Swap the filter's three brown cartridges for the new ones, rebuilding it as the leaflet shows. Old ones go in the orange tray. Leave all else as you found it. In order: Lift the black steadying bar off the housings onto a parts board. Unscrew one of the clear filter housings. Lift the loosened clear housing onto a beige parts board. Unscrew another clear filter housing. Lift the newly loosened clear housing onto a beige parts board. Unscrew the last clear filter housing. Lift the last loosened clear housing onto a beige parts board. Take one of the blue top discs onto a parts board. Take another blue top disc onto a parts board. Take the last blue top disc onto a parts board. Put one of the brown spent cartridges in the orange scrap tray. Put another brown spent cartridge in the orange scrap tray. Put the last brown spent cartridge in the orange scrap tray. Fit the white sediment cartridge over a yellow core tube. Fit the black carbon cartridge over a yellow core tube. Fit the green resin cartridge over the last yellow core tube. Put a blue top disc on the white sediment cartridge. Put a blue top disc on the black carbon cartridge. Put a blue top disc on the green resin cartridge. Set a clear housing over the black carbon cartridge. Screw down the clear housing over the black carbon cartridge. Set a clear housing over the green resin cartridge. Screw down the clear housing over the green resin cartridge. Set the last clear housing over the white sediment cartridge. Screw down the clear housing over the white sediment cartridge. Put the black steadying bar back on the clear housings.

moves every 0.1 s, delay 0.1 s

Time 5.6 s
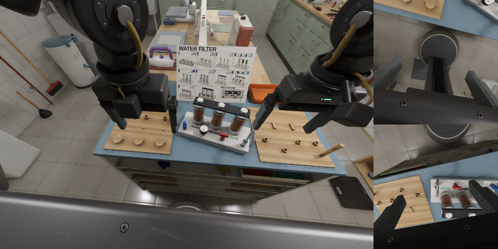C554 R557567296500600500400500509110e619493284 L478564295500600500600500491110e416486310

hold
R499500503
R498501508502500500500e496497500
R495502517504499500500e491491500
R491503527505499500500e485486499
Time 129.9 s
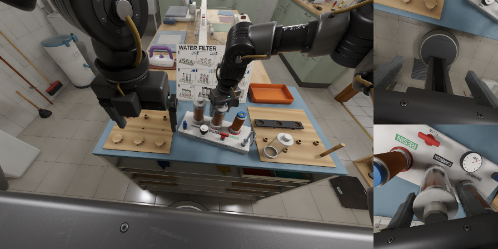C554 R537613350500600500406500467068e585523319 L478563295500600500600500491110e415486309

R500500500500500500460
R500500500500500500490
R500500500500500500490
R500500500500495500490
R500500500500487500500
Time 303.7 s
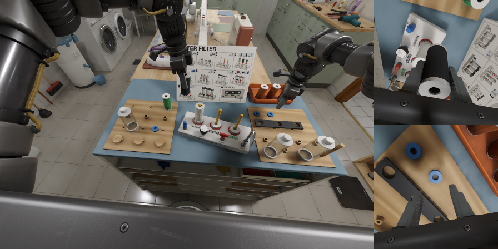C554 R618624372500600500551500586046e611539312 L502587366520598498509500600040e436512329

L549500475
L548500477
L546501478
L541502481
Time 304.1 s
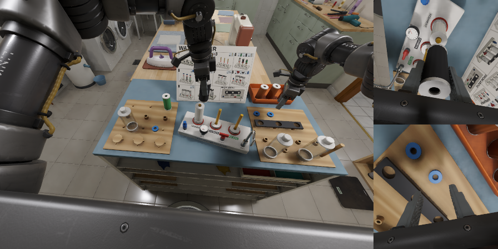C554 R618624372500600500551500586046e611539312 L521588356520598498509500600040e450512328

L536504484
L528506488
L521506491
L513505495
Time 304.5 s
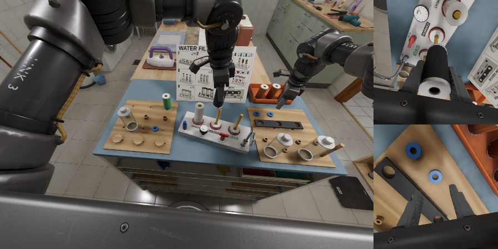C554 R618624372500600500551500586046e611539312 L535590350520598498509500600040e463514326

L507503497
hold
L501500499
hold
hold
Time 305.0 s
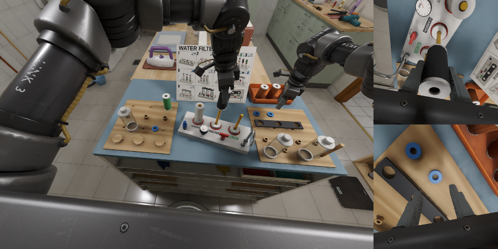C554 R618624372500600500551500586046e611539312 L538591349521598498509500600040e466515325

hold
L499501501
L498502501
L498504501
L499504501
